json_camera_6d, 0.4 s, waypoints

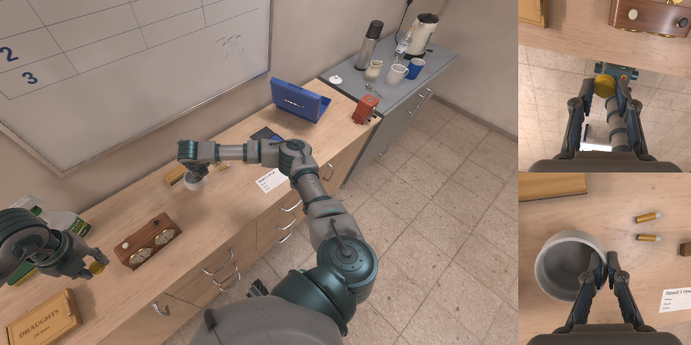R -222 1 931, -4 28 96, 75 -62 21, 7. L -390 222 557, 0 56 83, 65 -63 43, 30. Base. Head -40 56. Camera 862, 0 -56 -83
{"right": {"position": [-0.222, 0.001, 0.931], "rotation": [-0.656, -0.732, 0.182, 0.753, -0.623, 0.212], "gripper": 0.007}, "left": {"position": [-0.390, 0.222, 0.557], "rotation": [-0.764, -0.535, 0.362, 0.646, -0.629, 0.433], "gripper": 0.030}, "base": [0.000, 0.000, 0.000], "head": [-0.701, 0.974]}

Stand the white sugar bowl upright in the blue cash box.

{"right": {"position": [-0.203, -0.078, 0.805], "rotation": [-0.655, -0.733, 0.183, 0.754, -0.621, 0.213], "gripper": 0.000}, "left": {"position": [-0.390, 0.222, 0.557], "rotation": [-0.764, -0.535, 0.362, 0.646, -0.629, 0.433], "gripper": 0.023}, "base": [0.000, 0.000, 0.000], "head": [-0.701, 0.974]}
